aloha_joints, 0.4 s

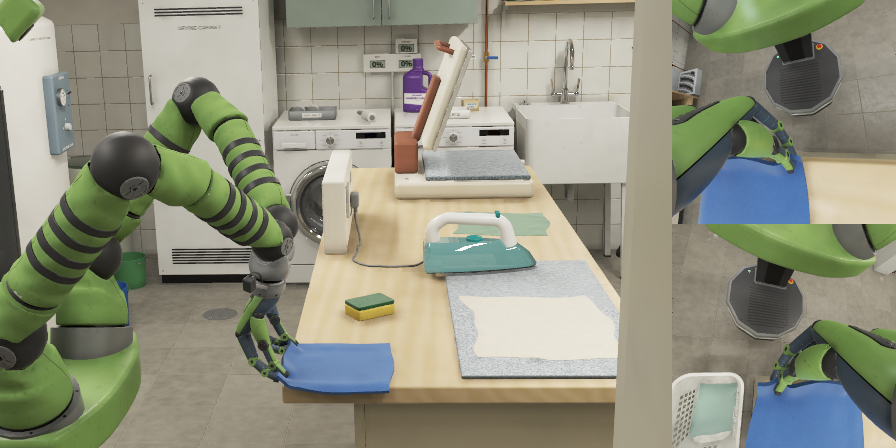R joints -1 33 30 116 -32 55 -99, 491 -77 898, 42 -21 -88, -79 40 -47, 0, tips 12 32 146, 24 42 144, 5 45 142. L joints -10 31 20 116 -26 53 -104, 491 69 898, 42 21 -88, 79 39 47, 0, tips 12 -29 147, 23 -42 144, 2 -40 143. Torso joints 405. Camera 713 -1742 1621, -6 97 -25, 100 6 -3
[-0.176, 0.549, 0.351, 2.017, -0.456, 0.922, -1.814, 0.00, 0.012, -0.029, 0.147, 0.023, -0.042, 0.144, 0.002, -0.040, 0.143, -0.016, 0.575, 0.532, 2.024, -0.560, 0.967, -1.733, 0.00, 0.012, 0.032, 0.146, 0.024, 0.042, 0.144, 0.005, 0.045, 0.142, 0.405]

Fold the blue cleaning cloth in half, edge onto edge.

[-0.157, 0.548, 0.366, 1.983, -0.421, 0.962, -1.842, 0.00, 0.017, -0.067, 0.141, 0.016, -0.021, 0.131, 0.005, -0.029, 0.137, 0.000, 0.576, 0.549, 1.988, -0.525, 1.009, -1.767, 0.00, 0.017, 0.071, 0.139, 0.015, 0.020, 0.131, 0.005, 0.033, 0.137, 0.405]
